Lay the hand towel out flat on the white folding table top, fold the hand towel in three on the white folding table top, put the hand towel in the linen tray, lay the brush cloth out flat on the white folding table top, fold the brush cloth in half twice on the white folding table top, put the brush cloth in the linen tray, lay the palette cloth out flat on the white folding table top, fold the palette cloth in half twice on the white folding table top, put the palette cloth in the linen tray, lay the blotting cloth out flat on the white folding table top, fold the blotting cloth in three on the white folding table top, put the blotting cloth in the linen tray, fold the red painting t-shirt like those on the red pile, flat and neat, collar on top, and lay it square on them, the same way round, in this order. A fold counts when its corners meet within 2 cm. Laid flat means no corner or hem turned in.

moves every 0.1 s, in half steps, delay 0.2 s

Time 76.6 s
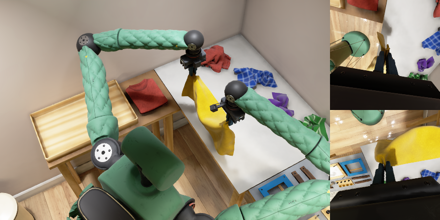C555 R559822454500600500454500589007e649794370 L523822525501600500589499546008e400790544

hold
hold
hold
hold
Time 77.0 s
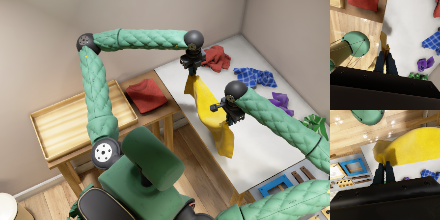C555 R559822454500600500454500589007e649794370 L523822525501600500589499546008e400790544

hold
hold
hold
hold
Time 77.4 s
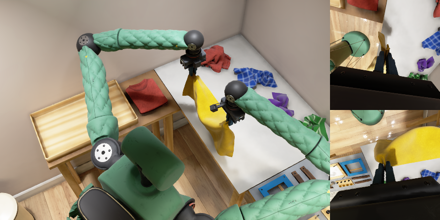C555 R559822454500600500454500589007e649794370 L523822525501600500589499546008e400790544

hold
hold
hold
hold
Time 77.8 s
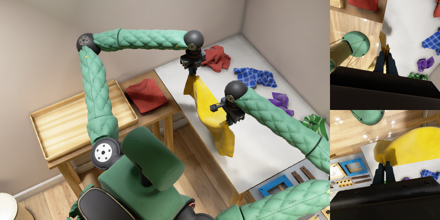C555 R559822454500600500454500589007e649794370 L523822525501600500589499546008e400790544

hold
hold
hold
hold
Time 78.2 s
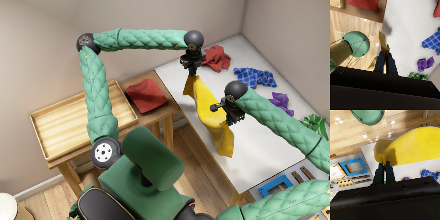C555 R559822454500600500454500589007e649794370 L523822525501600500589499546008e400790544

hold
hold
hold
hold
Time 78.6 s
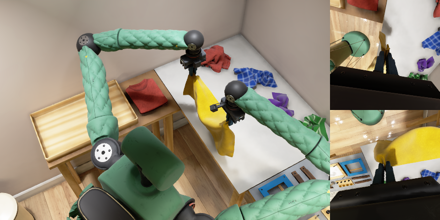C555 R559822454500600500454500589007e649794370 L523822525501600500589499546008e400790544

hold
hold
hold
hold
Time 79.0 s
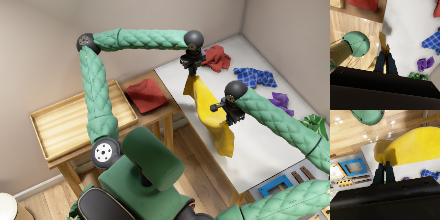C555 R559822454500600500454500589007e649794370 L523822525501600500589499546008e400790544

hold
hold
hold
hold
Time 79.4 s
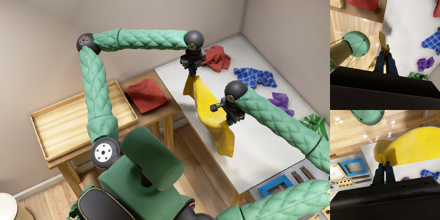C555 R559822454500600500454500589007e649794370 L523822525501600500589499546008e400790544

hold
hold
hold
hold
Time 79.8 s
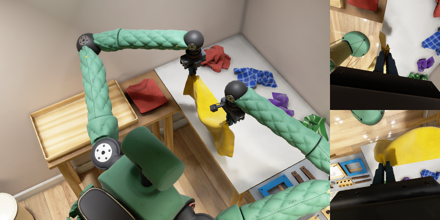C555 R559822454500600500454500589007e649794370 L523822525501600500589499546008e400790544

R500498494
R503498489
R504498486
R504498486
R504498486
R504496486
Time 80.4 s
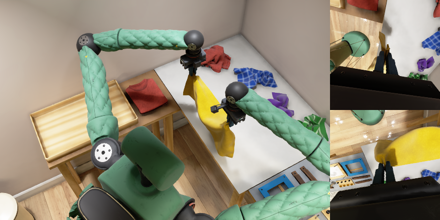C555 R559822452500600500454500589007e649795369 L523822525501600500589499546008e400790544

R504496486
R504496486
R506498486
R506498486
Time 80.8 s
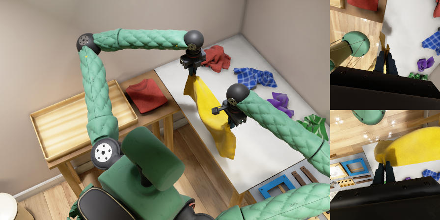C555 R560822450500600500454500589007e650795367 L523822525501600500589499546008e400790544

R504498484
R504498484
R504498486 L499496496
R504498486
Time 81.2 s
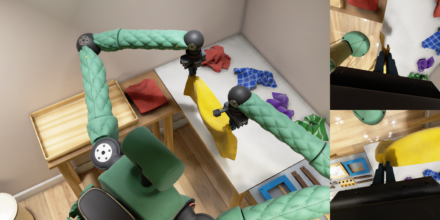C555 R561822448500600500454500589007e651796364 L523822525501600500589499546008e400790544

R502498487
R504496486
R504496486e504502486
R504498484
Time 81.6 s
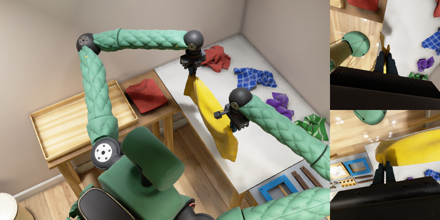C555 R562822445500600500454500589007e651796362 L523822525501600500589499546008e400790544

R504498484
R504498486
R505498488
R504498486
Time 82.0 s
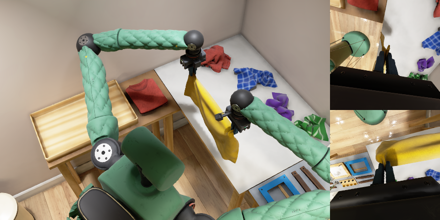C555 R563822443500600500454500589007e652796359 L523822525501600500589499546008e400790544

R504498486
R504496486
R499498498
hold
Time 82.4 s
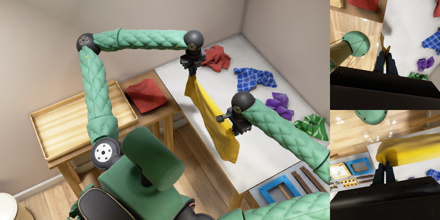C555 R564822441500600500454500589007e652796356 L523822525501600500589499546008e400790544

R498498501
hold
hold
hold
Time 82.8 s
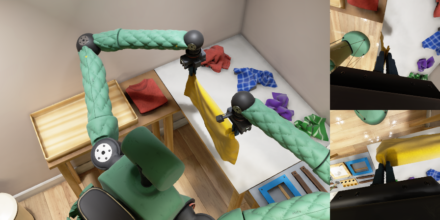C555 R564822441500600500454500589007e652796357 L523822525501600500589499546008e400790544

hold
hold
hold
hold
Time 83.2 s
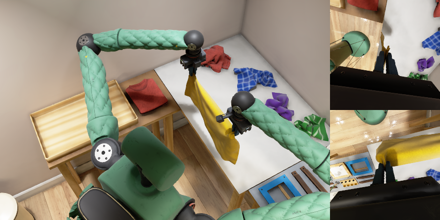C555 R564822441500600500454500589007e652796357 L523822525501600500589499546008e400790544

hold
hold
hold
hold
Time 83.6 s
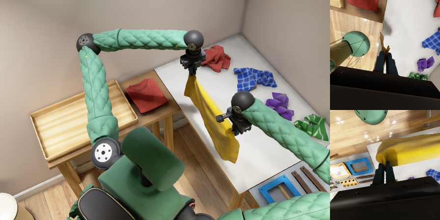C555 R564822441500600500454500589007e652796357 L523822525501600500589499546008e400790544

hold
hold
hold
hold
hold
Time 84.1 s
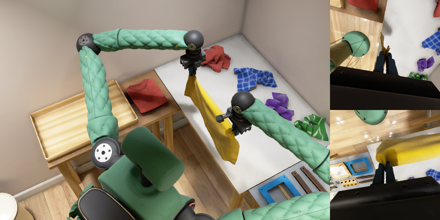C555 R564822441500600500454500589007e652796357 L523822525501600500589499546008e400790544

hold
hold
R488514483 L488516481
R476532468 L474536464
R469542459 L466544456
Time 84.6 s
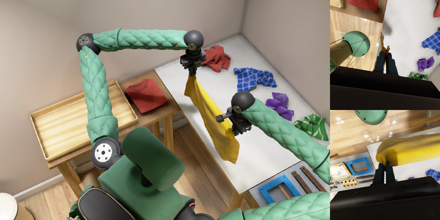C555 R564822441500600500454500589007e652796357 L523822525501600500589499546008e400790544

R468542462 L468542457
R473546464 L473546460
R478548467 L476550463e487518500
R482552476e505528496 L479554471
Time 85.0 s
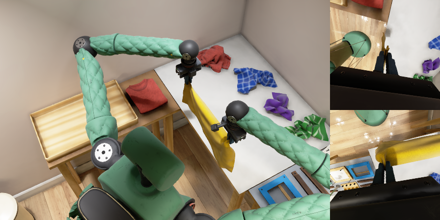C555 R558831435500600500454500589007e653799356 L517831517501600500589499546008e395795544

R484560482 L482560476
R488568489 L489568484
R494574493 L493572492
R499578496 L496576493e502528506
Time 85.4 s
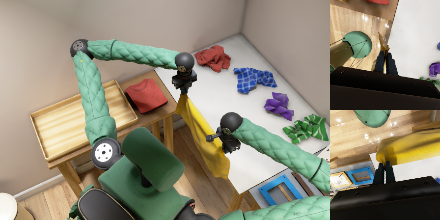C555 R554842430500600500454500589007e654805356 L512843511501600500589499546008e391799543

R498578494 L498574494
R500576494 L499572496
R501574498e502550493 L499572496e506524507
R504566501 L503566497
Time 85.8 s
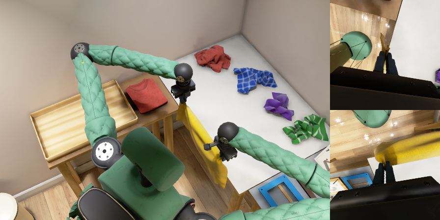C555 R553859429500600500454500589007e655815357 L511860510501600500589499546008e390805544

R509558502 L506560498
R518552503 L511556503
R526548509 L514552506
R533540513 L519544509
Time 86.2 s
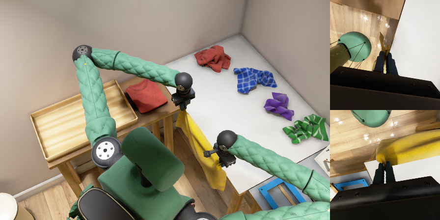C555 R554874430500600499454500589007e655825355 L512875510501600500589500546008e391810545

R536532516 L522536510
R539524518 L526526511
R542518521 L531518514
R544512522 L534512517
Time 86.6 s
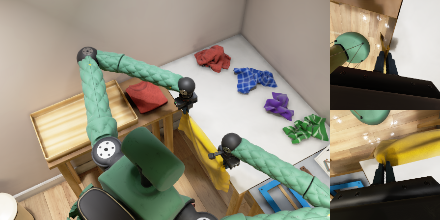C555 R559883432500600499454500589007e655831350 L515884512501600500589500546008e395815547

R549508523e502502479 L537508518
R551506524 L539508518
R549506525 L541508519
R549508525 L541508519
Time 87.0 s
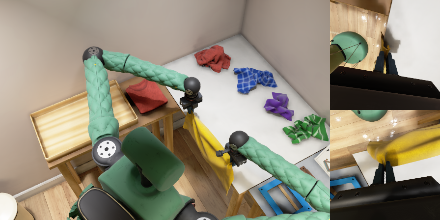C555 R570887438500600499454500589007e656832346 L523889516501600500589500546008e402816548

R549506525 L539506520
R551506524 L539506520
R552508526e501500496 L544504522e550500508
R554508528 L549504523
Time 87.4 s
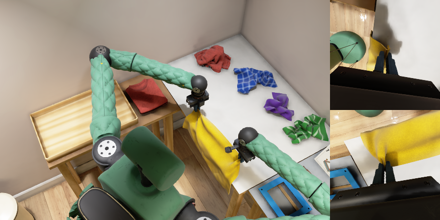C555 R581889444500600499454500589007e656833343 L531891521501600500589500546008e410816550

R554508528 L549506523
R554508528 L549508523
R557508529 L550506527
R557508529 L550506527
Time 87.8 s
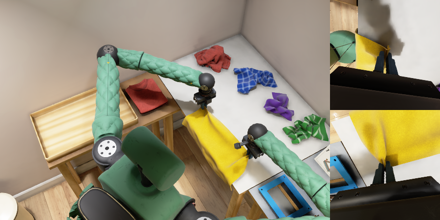C555 R592892450499600499454500589007e656832341 L541893526500600500589500546008e419817551

R556510527 L549506525e557506502
R554508528e500502513 L551506524
R552508528 L549506525
R552508528 L549506525
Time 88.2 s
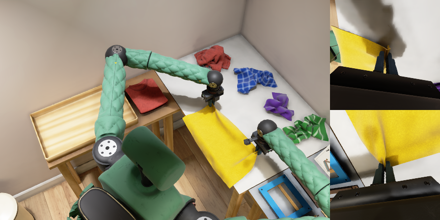C555 R604894456499600499454500589007e656834341 L552895532500600499589500546008e429817552

R550510527 L549504525
R550508527 L547504524e560506497
R548504527 L544502520
R530500516 L527500513
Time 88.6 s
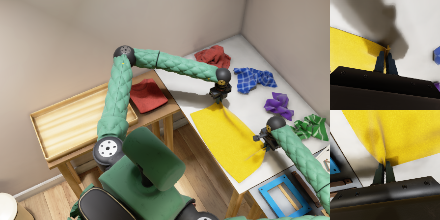C555 R616897462499600499454500589007e656834342 L563897537500600500589500546008e439819552

L507500504
hold
hold
hold
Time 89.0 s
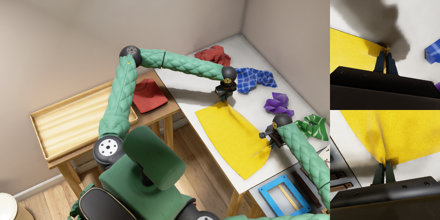C555 R623898466499600500454500589007e656833344 L570898541500600500589500546008e445819551

R500498500
R501500502 L499500502
R501500504 L499500504
R499498502
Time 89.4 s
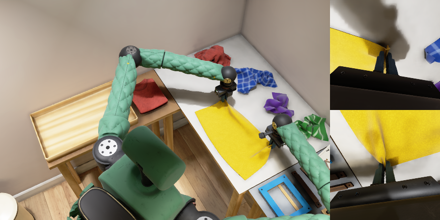C555 R623898466500600500454500589007e656833344 L569898540501600500589499546008e445819551

hold
hold
hold
R515500508 L515504508
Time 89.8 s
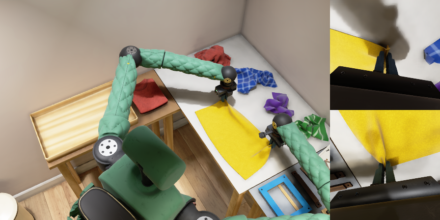C555 R623898467500600500454500589007e656834344 L569898541501600500589499546008e445819551

R530504516 L530510516
R532510517 L531512514
R522514512 L524512510
R509514508 L510512505
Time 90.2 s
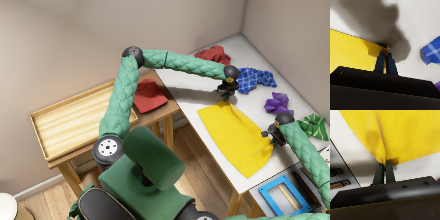C555 R627899469500600500454500589007e656834345 L574900543501600500589500546008e448820551

R499516504 L499514498
R498518501 L495516497
R499518498 L494518495
R499512498 L495512497
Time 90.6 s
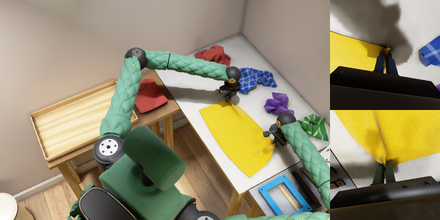C555 R629903471500600500454500589007e655836347 L576903544501600500589500546008e451822550

hold
hold
hold
R501500496500500500510 L502502501500500500510
R503500491500500500520 L507502504500500500519
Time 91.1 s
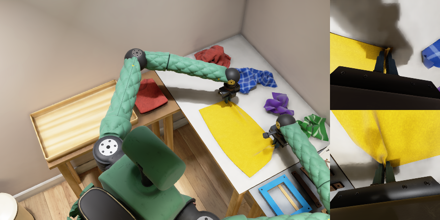C555 R629905470500600500454500589007e655837347 L575905544501600500589499546008e451823550

R505500488 L509500503
R502500487500500500518 L509498503500500500513
R501500489 L507500504
R501500489499500498510 L507500504500500500510
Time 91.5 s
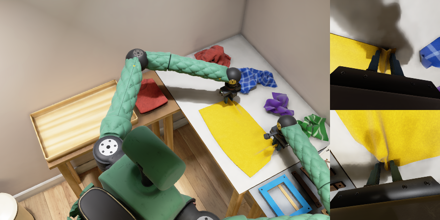C555 R630905469499600500454500589035e655837345 L577905545501600500589499546035e452823550

R503500489 L508498506
R505500488500500500510 L508500506500500500510
R505500488 L510500505
R505500488500500500509 L509498503500500500509
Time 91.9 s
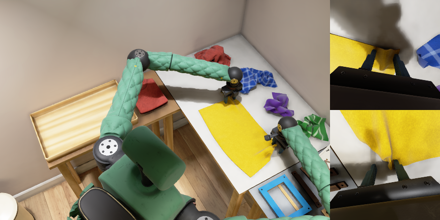C555 R631905467500600500454500589055e655837343 L579905546501600500589499546055e454824550

R503500489 L507498504
R503500489 L508500506
hold
hold
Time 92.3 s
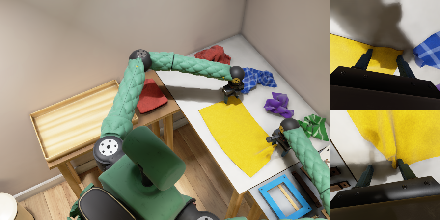C555 R632905465499600501454499589066e656837340 L581905547501600500589500546066e457824549

hold
R499482498e500490515 L498482499
R502466499 L500466500
R503456497 L497456503
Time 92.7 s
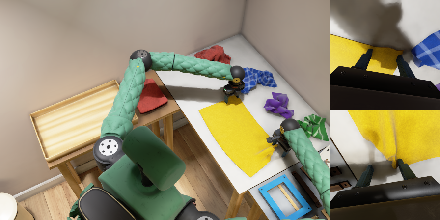C555 R633905464499600501454499589066e656837339 L582905547501600500589500547066e457824549

R502456493 L488458510500502500500
R504456486 L480458523500510500500
R506460479 L472460533500518500500e488486502
R510460476 L465462542500524500500
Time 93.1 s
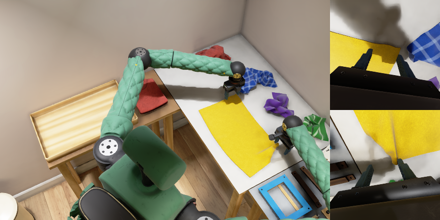C555 R634897463500600500454499589066e656833339 L581897549501600500589500545066e456821550

R511460474 L459462546500524500500
R512462471 L457462551500524500500
R510464472 L458462548500524500500
R512462471 L458464548500524500500
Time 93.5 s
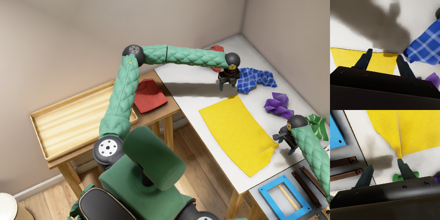C555 R636889458500600500454500589066e656830333 L574890558501600500595500530066e449817551

R513464473e500486485 L459468546500522500500
R507476481 L472478531
R502488491 L489490512500504500500
hold
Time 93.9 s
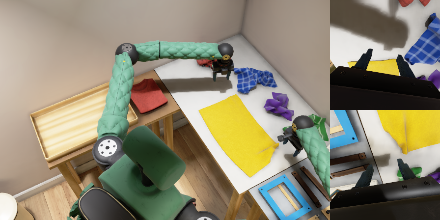C555 R639882453500600500454499589066e656827327 L566883568501600499599499514066e441814551

hold
hold
hold
R496496499 L497494497
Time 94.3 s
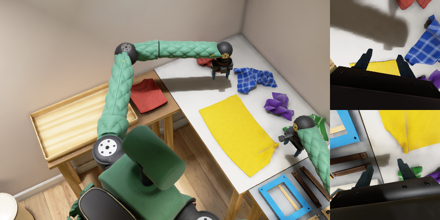C555 R639882452500600500454500589066e656826326 L566883569500600499599500513066e440814551

R494496500 L497494497
R496496499
hold
hold
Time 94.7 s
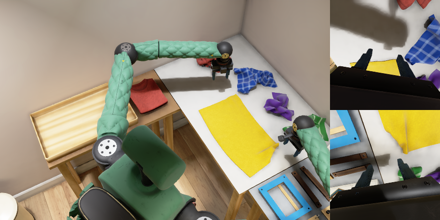C555 R639882452500600500454500589066e656826326 L565882568501600499599500513066e440814551

R484514524500500500495
R473532548499500498489
R469542557
R472538554500500500495
R474538545e498520561
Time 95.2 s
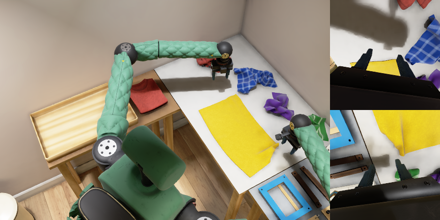C555 R636885457500600500454500589055e656828332 L565882568501600499599500513066e440814551

R479536535
R485536525
R489538518
R495542510
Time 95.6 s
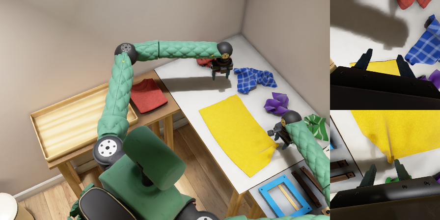C555 R631894467500600500454500589050e656832343 L565883568501600499599500513066e440814551

R498538507
R497524503
hold
hold
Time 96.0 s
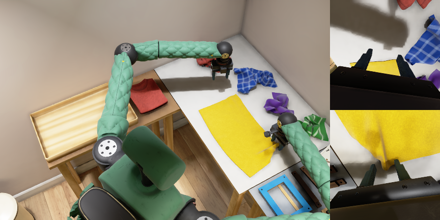C555 R630903470500600500454500589050e655836346 L565882568501600499599500513066e440814551

hold
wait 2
R501498498
hold
R499498498
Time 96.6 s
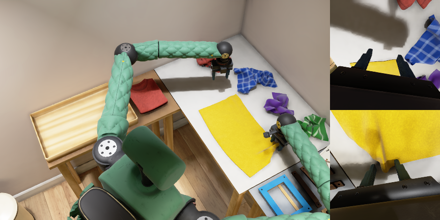C555 R630904471500600500454500589050e655836346 L565882568501600499599500513066e440814551

hold
hold
R500498500499498498488
hold
R499496498500500500500
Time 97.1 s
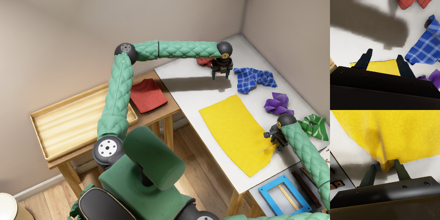C555 R630904470500600500454500589050e655837346 L565882568501600499599500513066e440814551

hold
R498498499500500500487
R498498499
hold
